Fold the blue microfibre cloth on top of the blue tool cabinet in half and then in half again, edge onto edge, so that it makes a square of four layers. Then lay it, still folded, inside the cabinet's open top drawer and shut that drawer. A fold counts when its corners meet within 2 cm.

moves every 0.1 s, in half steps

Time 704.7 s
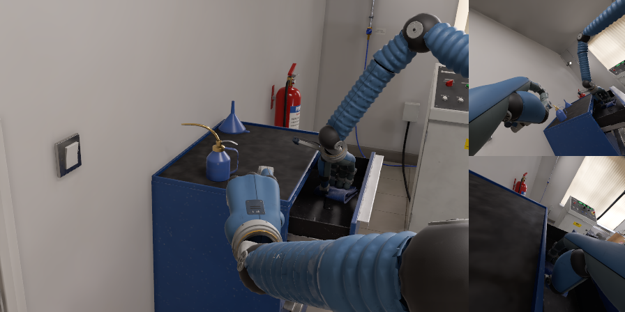C521 R588697677496599511554493584054t530568695i537646699m507648699r478648694e631543612 L512633501493564576506577436000t556376651i550325693m510436604r482440595e552561343

R502504496502500501500
hold
Ri500501500
hold
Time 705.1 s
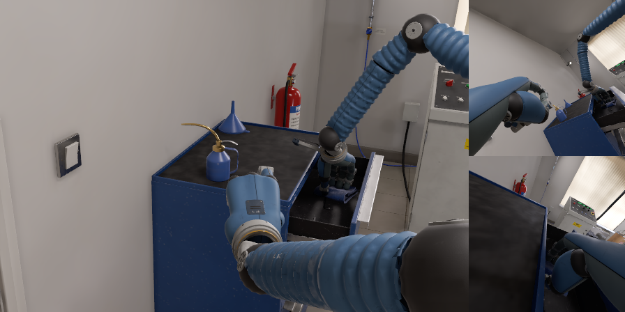C521 R588697676496599512554492584053t530568695i537647699m507648699r478648694e630543611 L512633500493564576506577436000t556376651i550325693m510436604r482440595e552561343

R504502497
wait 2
Rt500499501
Rm500506500r500506499
hold
Rm500506500r500506499
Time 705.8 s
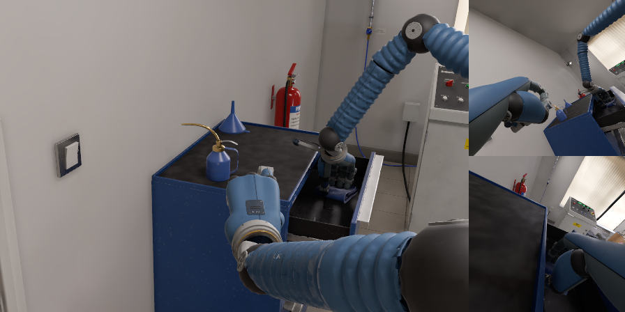C521 R588697676496599512554492584055t530569695i537647699m507652699r478653693e630543611 L512633500493564576506577436000t556376651i550325693m510436604r482440595e552561343

Rm500505500
Ri499500500r500502500
Rm500504500
Rr500501500
Rr500501500
